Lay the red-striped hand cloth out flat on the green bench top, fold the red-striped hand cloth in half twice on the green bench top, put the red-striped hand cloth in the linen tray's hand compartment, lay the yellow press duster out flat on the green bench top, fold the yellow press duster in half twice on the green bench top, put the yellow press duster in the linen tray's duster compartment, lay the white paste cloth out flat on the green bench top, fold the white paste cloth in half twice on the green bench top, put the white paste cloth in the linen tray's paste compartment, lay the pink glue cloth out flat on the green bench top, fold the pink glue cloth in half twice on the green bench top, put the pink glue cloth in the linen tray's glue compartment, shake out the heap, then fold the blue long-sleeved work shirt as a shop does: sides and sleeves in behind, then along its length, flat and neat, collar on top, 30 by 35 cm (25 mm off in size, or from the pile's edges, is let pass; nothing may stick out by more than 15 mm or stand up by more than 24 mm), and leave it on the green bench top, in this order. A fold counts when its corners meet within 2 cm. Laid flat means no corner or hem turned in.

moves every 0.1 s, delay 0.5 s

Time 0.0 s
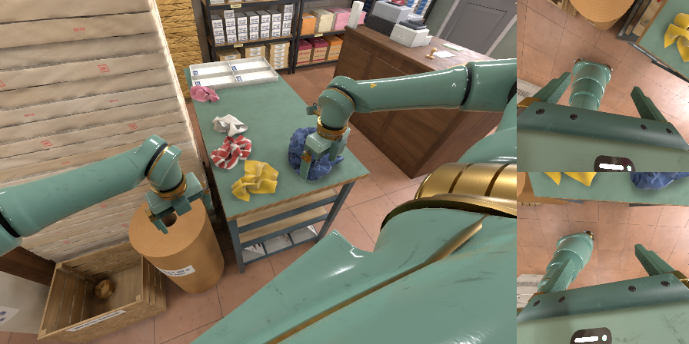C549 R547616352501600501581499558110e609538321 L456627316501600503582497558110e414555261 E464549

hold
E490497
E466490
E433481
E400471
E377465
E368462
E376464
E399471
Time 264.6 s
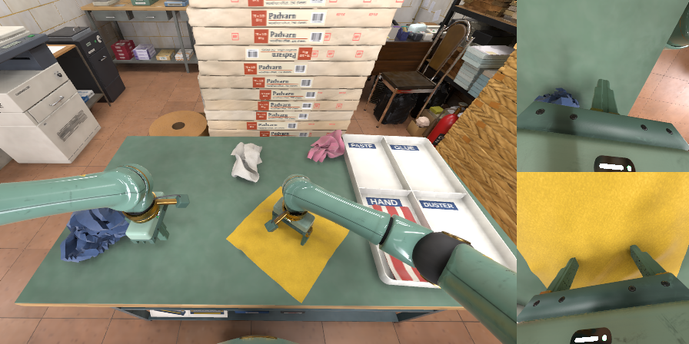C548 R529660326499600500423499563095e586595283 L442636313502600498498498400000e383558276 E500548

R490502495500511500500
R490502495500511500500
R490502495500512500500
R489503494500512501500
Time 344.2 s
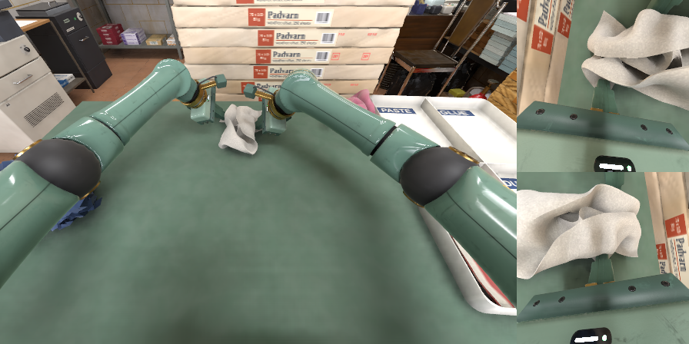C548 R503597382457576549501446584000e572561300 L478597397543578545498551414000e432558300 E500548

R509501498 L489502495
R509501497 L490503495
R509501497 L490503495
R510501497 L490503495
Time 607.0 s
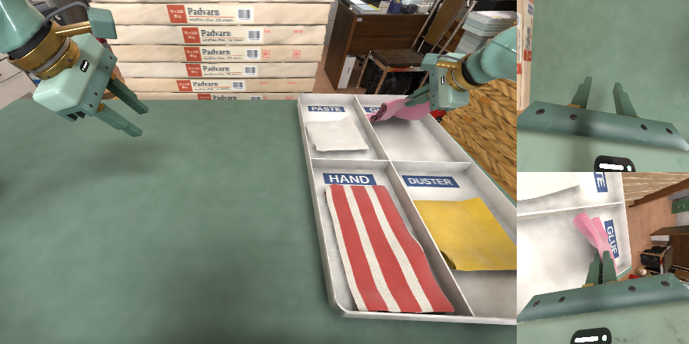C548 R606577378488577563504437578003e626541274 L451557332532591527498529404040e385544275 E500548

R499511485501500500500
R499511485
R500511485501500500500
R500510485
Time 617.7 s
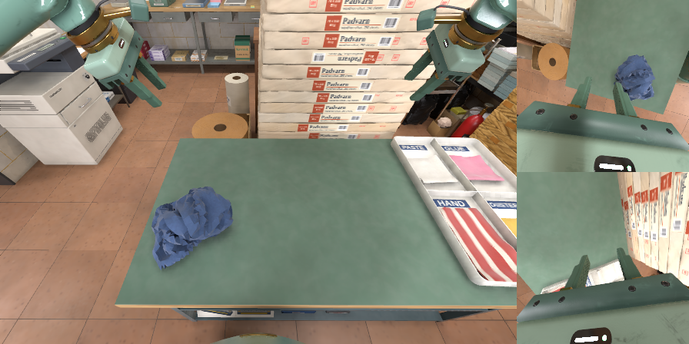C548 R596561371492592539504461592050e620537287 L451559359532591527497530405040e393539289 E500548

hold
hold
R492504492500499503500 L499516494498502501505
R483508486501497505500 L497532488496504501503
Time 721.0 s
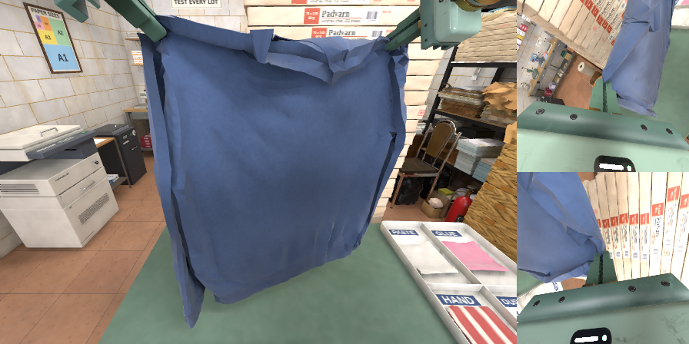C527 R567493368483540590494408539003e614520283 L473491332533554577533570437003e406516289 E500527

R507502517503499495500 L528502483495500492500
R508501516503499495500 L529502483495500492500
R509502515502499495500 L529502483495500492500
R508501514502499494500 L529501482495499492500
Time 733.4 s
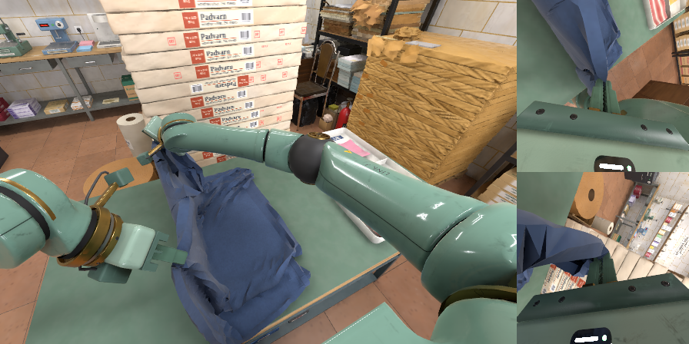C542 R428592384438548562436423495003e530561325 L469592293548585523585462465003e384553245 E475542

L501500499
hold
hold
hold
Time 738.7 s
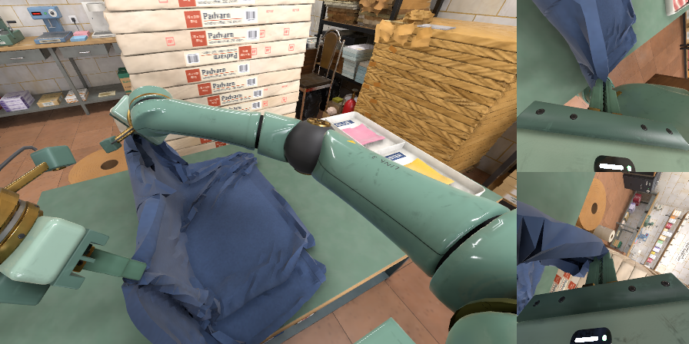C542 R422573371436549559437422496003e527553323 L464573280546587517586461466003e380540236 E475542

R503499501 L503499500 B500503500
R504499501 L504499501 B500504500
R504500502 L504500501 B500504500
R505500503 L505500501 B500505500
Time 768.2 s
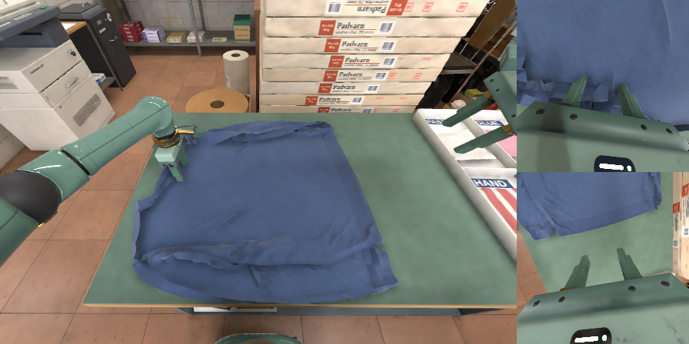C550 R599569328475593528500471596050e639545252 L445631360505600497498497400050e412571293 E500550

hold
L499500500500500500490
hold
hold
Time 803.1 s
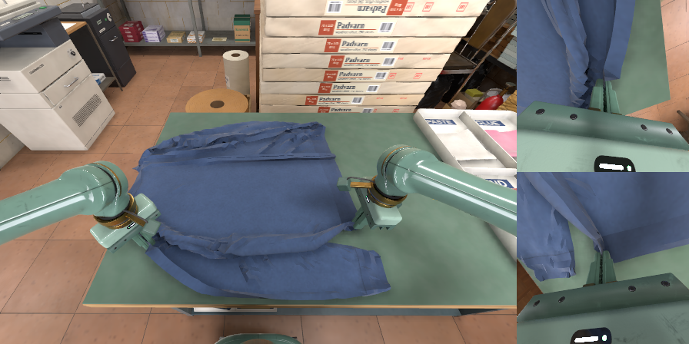C550 R568628311493600498500502600002e627570265 L440627299503599490439494421002e378569258 E500550

R501495506495500500500 L500491512496493502500
R501495506496500500500 L500491512496493502500
R501495506496500500500 L499491512496493503500
R501495506495500500500 L499491511496493503500
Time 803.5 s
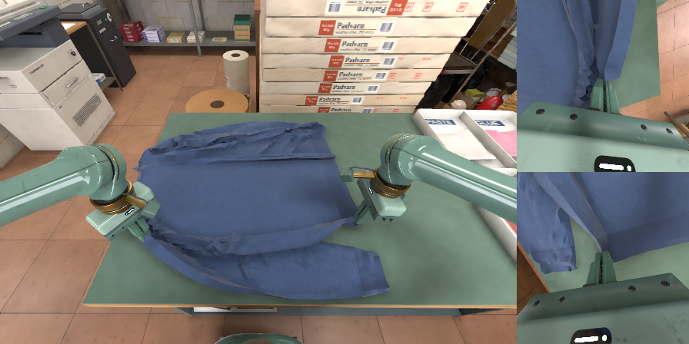C550 R568624312491599492500508600002e627568268 L439621302503599485445489417002e379567262 E500550

R501495505495500500500 L499492510496493502500
R500497503 L500495507
L500498502
hold
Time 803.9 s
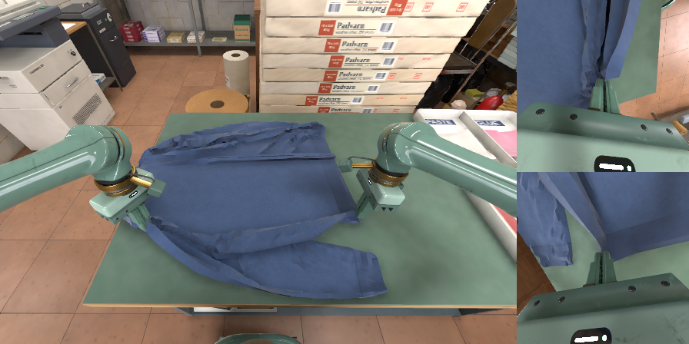C550 R568621316491598485501515599002e624567273 L439617308501598478456481412002e382564270 E500550

hold
hold
hold
hold
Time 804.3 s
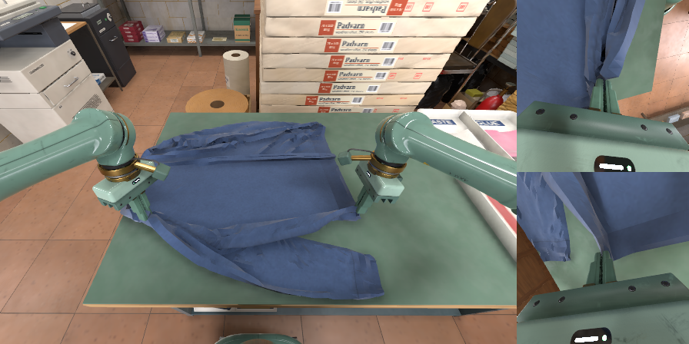C550 R569620317491598480501520598002e622566275 L439615311501597475462477411002e384563273 E500550

L499500499
hold
L500500500
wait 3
R502499504498500500500 L497499505498497501500
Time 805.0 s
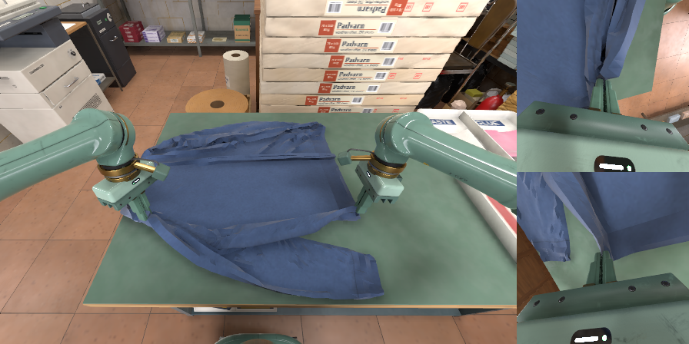C550 R569620317491598481501519598002e622567275 L438615311501597475462477411002e384563273 E500550

R505498507496500500500 L495498511496494502500
R506498509495500500500 L495498514496492502500
R505499508495500500500 L496498514496493502500
R503499508495500499500 L497499514496493501500
R502500509496500499500 L499501515496493501500
R501501510496500500500 L499502515496494501500
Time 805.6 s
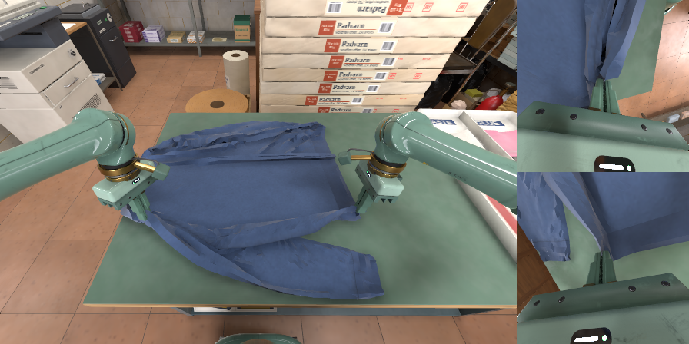C550 R569620318491597480501520598002e622566276 L438615312501597474463476410002e384563273 E500550

R501502509496500500500 L500502515496494501500
R501501509495500500500 L500502515496494501500
R501500509495500500500 L499502515496494502500
R500502509495500500500 L500504513495493501500
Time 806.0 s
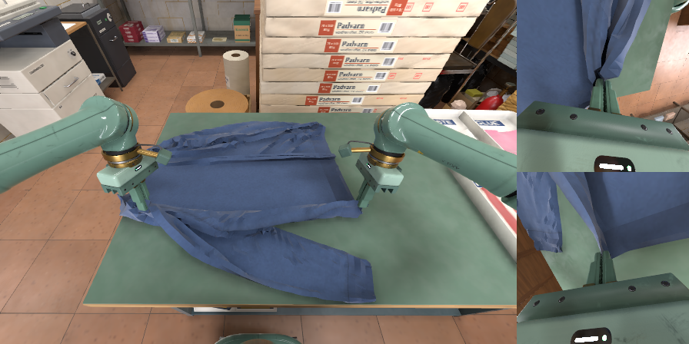C550 R571620321491596472501528596002e619565279 L436615318502595468473469409002e387561278 E500550

R500503508495500500500 L500507512495492500500
R501504508495500501500 L500508512495492499500
R500504509495501501500 L500509513494493499500
R500504509494501501500 L501509513494493499500
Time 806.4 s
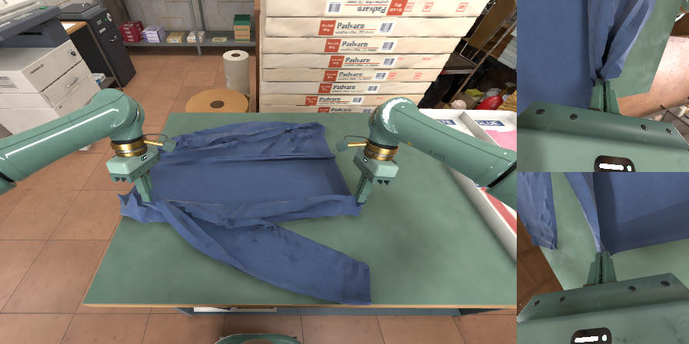C550 R571620326491593465501535594002e613565285 L436616325504592461483462409002e394561284 E500550

R500504510494500501500 L501509513495492500500
R500504509494500501500 L500508513495492500500
R500503507495501500500 L499508512495493499500
R500501504 L499505507497496500500
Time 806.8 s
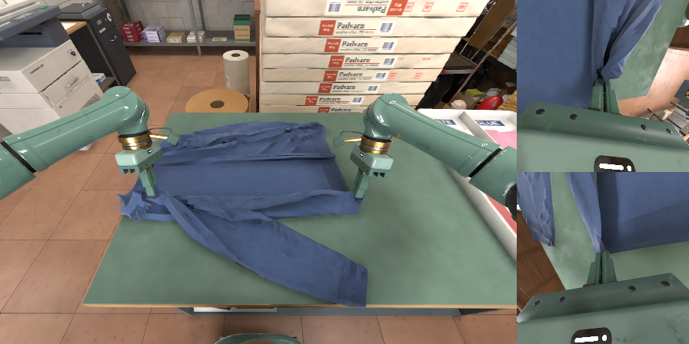C550 R571622330490591459501542591002e609565288 L435619330508589455492455411002e398562288 E500550

R500500502
hold
hold
hold
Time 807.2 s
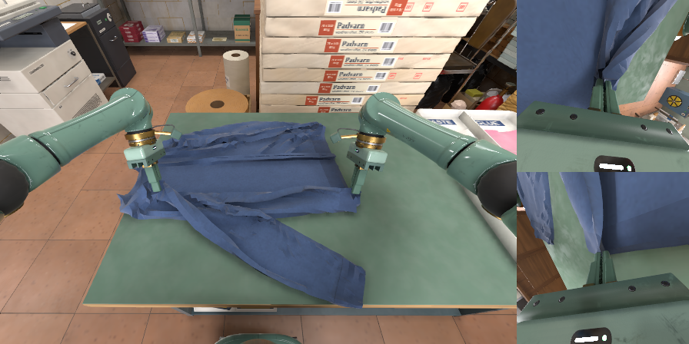C550 R571624334488585450501551586002e598565295 L435623336516584447502447416002e409563295 E500550

hold
hold
hold
hold
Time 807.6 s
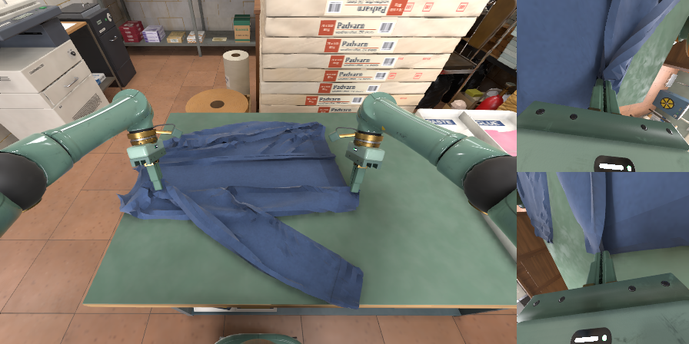C550 R571624335488585449501552586002e597565296 L435624338517583447504445416002e411563295 E500550

R498502501 L503501502
R495504503 L506503503
R493504504 L507505504
R493504503500500500515 L507505504
R496502503500500500507
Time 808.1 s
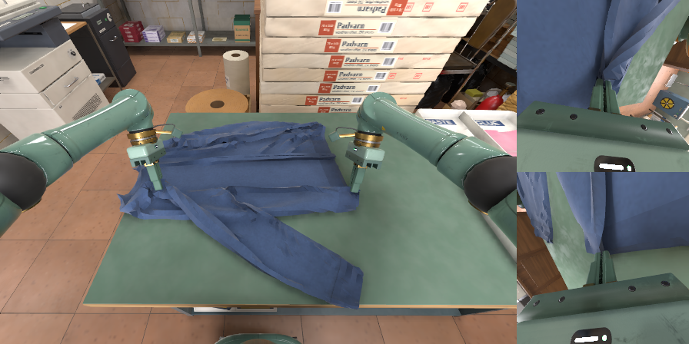C550 R571624335488585449501552586002e597565295 L435624338517583447504445416002e411563295 E500550

R498500503 L502500500
R499498503500500500510
R500497503500500501516
R501491504502500501500
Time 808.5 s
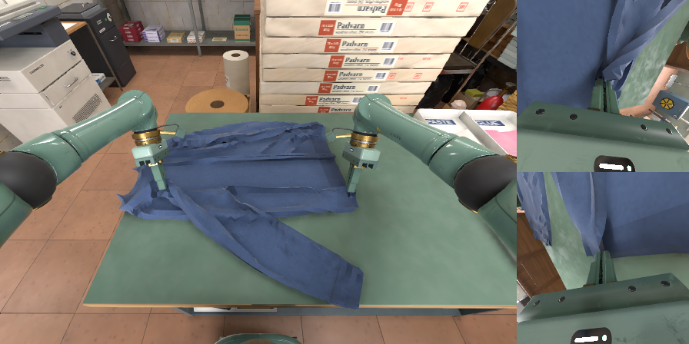C550 R569626337488585449501552585016e593566297 L438626339517583446504445417002e415564297 E500550

R502484505504500501506
R503481506505500501500
R502480504505500501500 L500499500
R499484491505495503500
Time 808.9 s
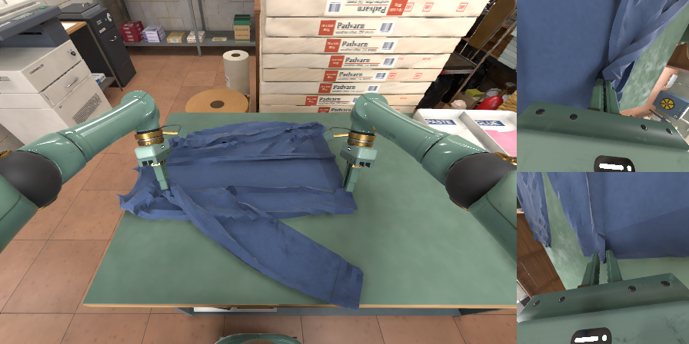C550 R568626338488585448501552585024e591566298 L438627340517583447504445416002e415564297 E500550

R497488477504489506504
R496491468504486507500
R495491466504486507503
R495492466504486507500
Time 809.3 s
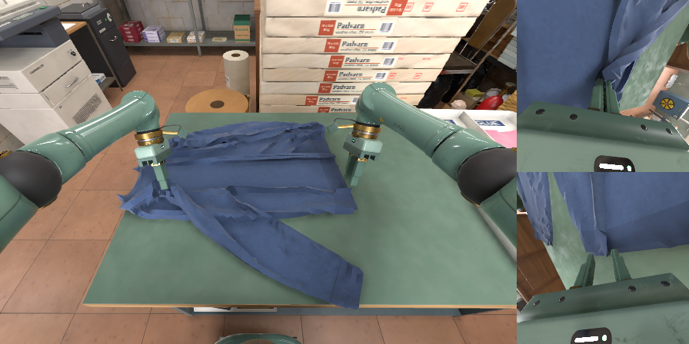C550 R569620340486587453501547588030e594563298 L438627340517583447504445416002e415564297 E500550

R495492467504486507500
R494492467503485507500
R494492467503485507505e516505482
R494492467504486507500
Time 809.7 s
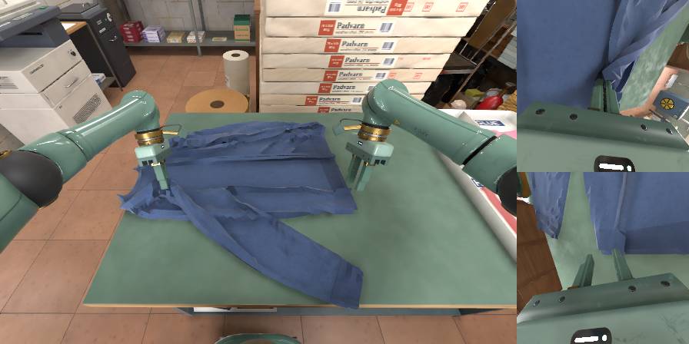C550 R568615331487590458483540590037e606562291 L438626340517583447504445416002e415564297 E500550

R494493467504486507500
R491500464503485508500
R488507461502484508500
R487511459502484508500
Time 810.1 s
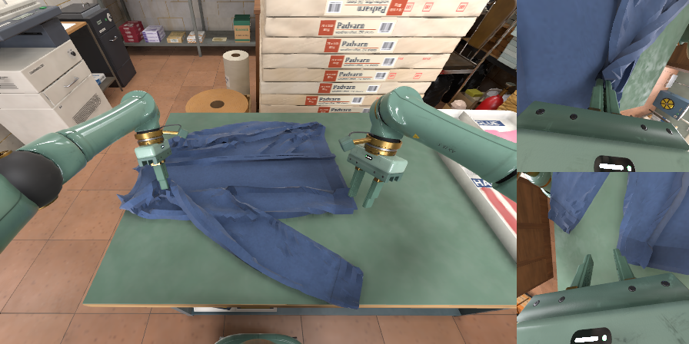C550 R566611317487591461461531586042e616563283 L438626340517583447504445416002e415564297 E500550

R487512458502484508500
R487512458503484508500e504517480
R487511459503484508500
R487511459502484508500
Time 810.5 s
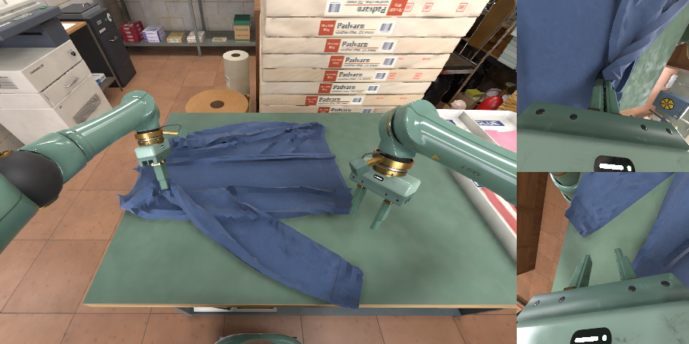C550 R563610302485592464440521578042e623566275 L438627340517583447504445416002e416564297 E500550

R489510461502485507500
R494506475502491505500
R498502491
hold
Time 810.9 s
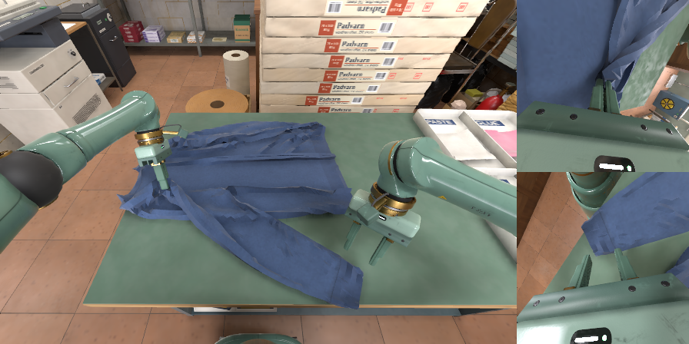C550 R558615285483592464422510562042e626572266 L438626340517583447504445416002e415564297 E500550

hold
hold
R501507499502499499500
R502514499504498498500
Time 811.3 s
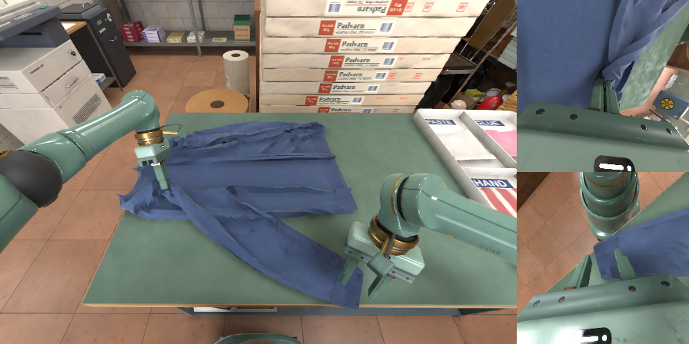C550 R554619272481592464412501548042e627577259 L438626340517583447504445416002e415564297 E500550

R502516499506498498500
R502516499506498498500
R501514499505498499500e497510491
R500512500504499499500
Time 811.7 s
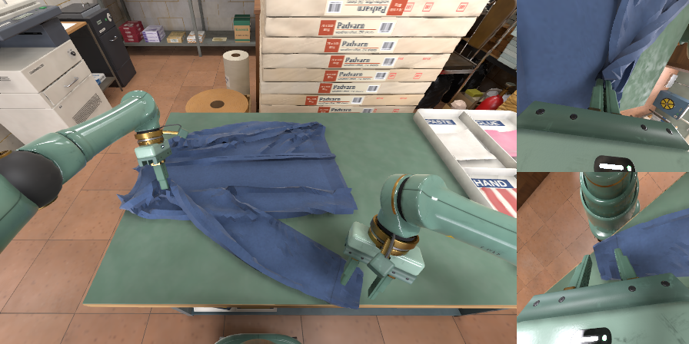C550 R554619272482592464412501548042e627577259 L438626340517583447504445416002e415564297 E500550

R500510500504499499500
R500509499503499499500
R500505499502499499500
hold
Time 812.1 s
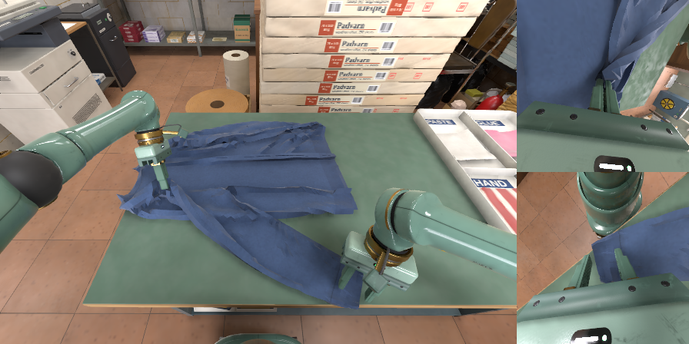C550 R555626272485594471410500545042e626580256 L438626340517583447504445416002e415564297 E500550

R500502499500500500490
R500502499500500500490
hold
hold
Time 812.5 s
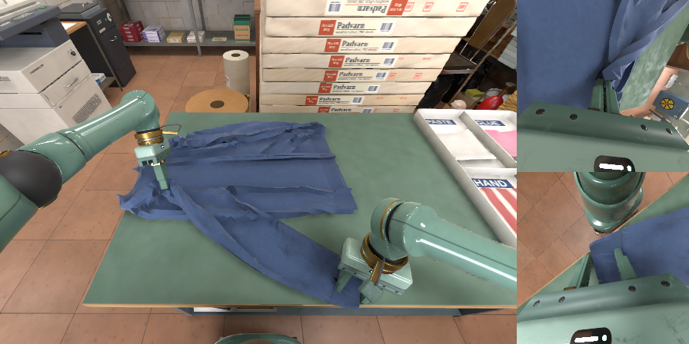C550 R555630272487596475410499543042e625583253 L438626340517583447504445416002e415564297 E500550

R501502499499500499495
hold
hold
R501502499500501499492
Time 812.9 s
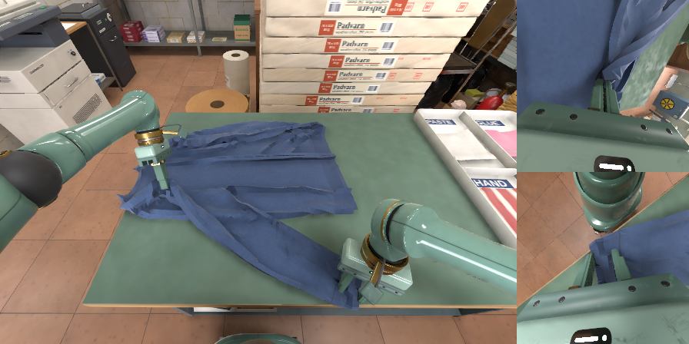C550 R555630272487596476410498543032e626583253 L438626340517583447504445416002e415564297 E500550

hold
hold
hold
R501502499500500500492
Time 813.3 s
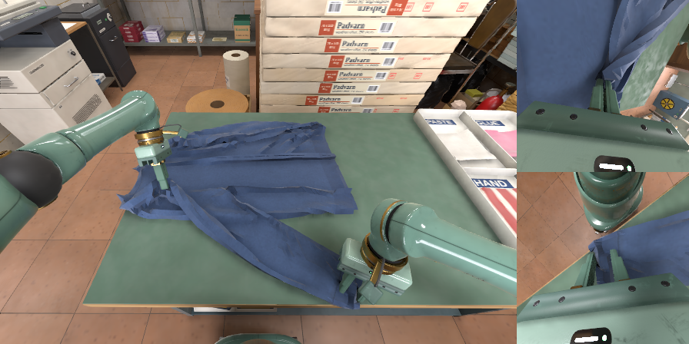C550 R555630272487596475410499543027e625583253 L438626340517583447504445416002e415564297 E500550

hold
hold
R501502499499500499500
R501502499499500499496
hold
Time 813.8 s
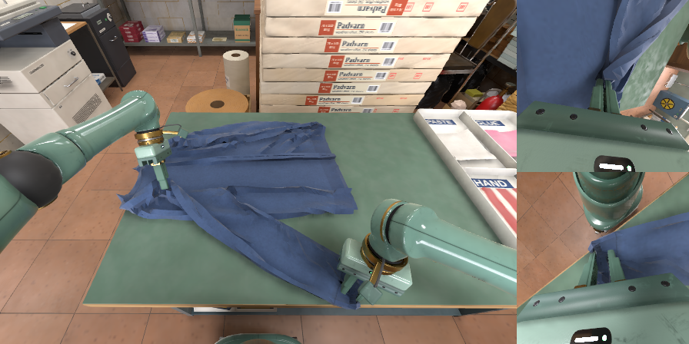C550 R555630272487596476410499543012e626583253 L438626340517583447504445416002e415564297 E500550

hold
hold
R501501499500500500495
hold
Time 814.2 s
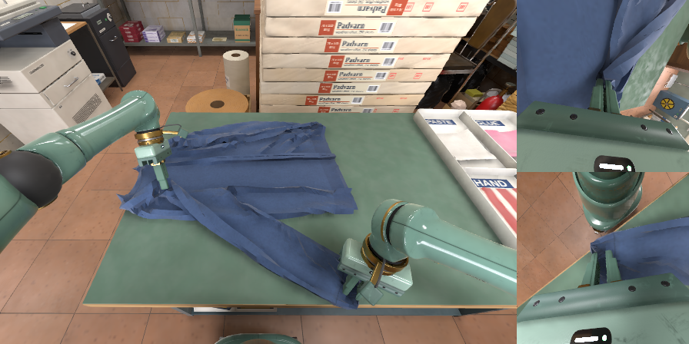C550 R555630272487596476410498543007e625583253 L438626340517583447504445416002e415564297 E500550

R501501500
hold
hold
hold
hold
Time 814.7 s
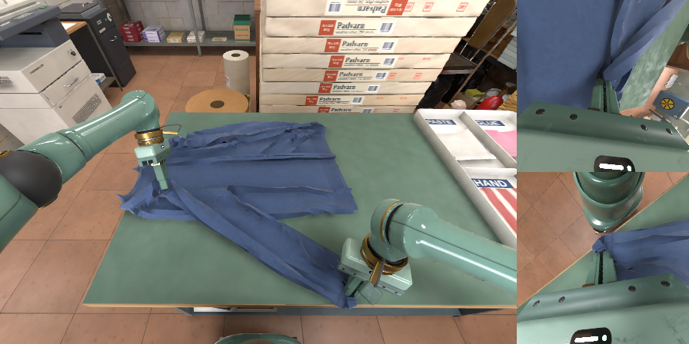C550 R555630272487596476410498543003e626583253 L438626340517583447504445416002e415564297 E500550

R501501500500500499500
hold
hold
hold
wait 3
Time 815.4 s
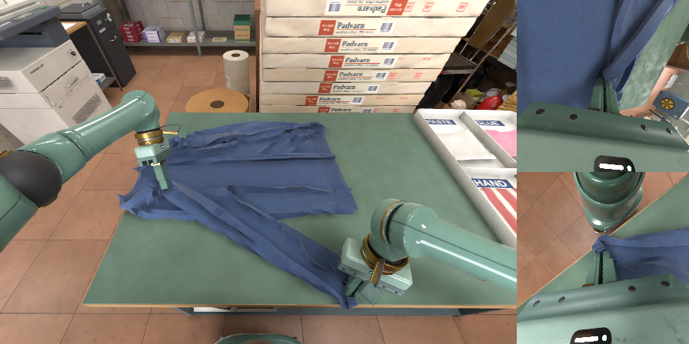C550 R555630272487596476410499543003e625583253 L438626340517583447504445416002e415564297 E500550

R502492506498505503500
R503483513497510506500
R504479516497513508500
R505479516497513509500
R504477516497512509500
R504478516497512508500
R504482517496514508500
R505486518495514507500
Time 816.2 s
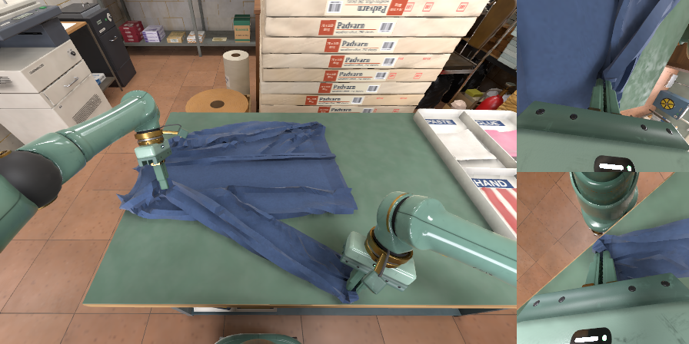C550 R556626275479595475414495551003e629578252 L438626340517583447504445416002e415564297 E500550

R506487518495514506500e504495495
R507488518495515506500
R507489517495515506500
R507488518495514506500
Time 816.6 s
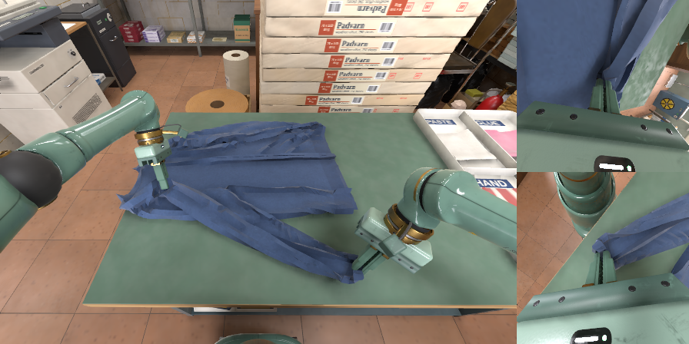C550 R557617281465590475425489565003e632573251 L438626340517583447504445416002e415564297 E500550

R507488518495514506500
R507488518495514506500
R507488518495515506500
R507488519495515506500
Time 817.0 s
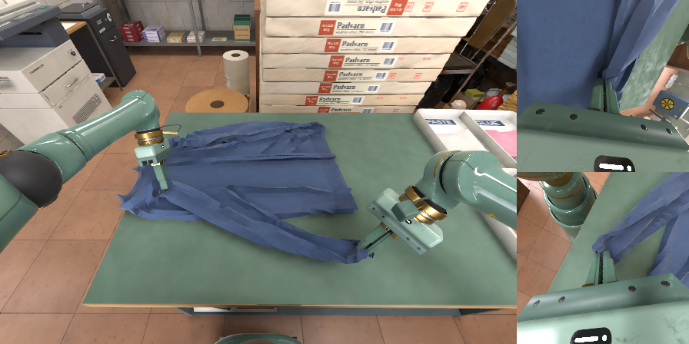C550 R560612289452585478441488580003e634570249 L438626340517583447504445416002e415564297 E500550

R505491520494514504500
R503495522493514503500
R503498523492514502500
R504498523493514502500
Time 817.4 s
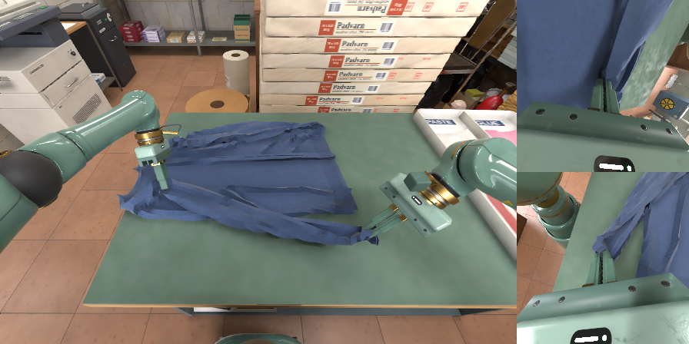C550 R563606298439577483463490592003e636567248 L438626340517583447504445416002e415564297 E500550

R503498523493514502500
R503498523493514502500
R503497522493514502500
R503497522493514502500
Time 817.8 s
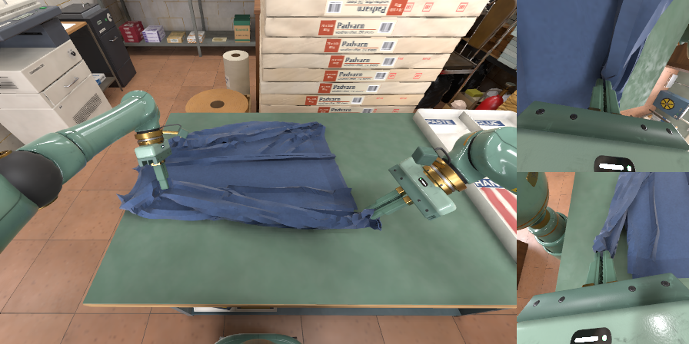C550 R565603307432572490484498599003e635567250 L438626340517583447504445416002e415564297 E500550

R503497522493514502500
R504499523492514502500
R503502524492515502500
R501506525492516501500
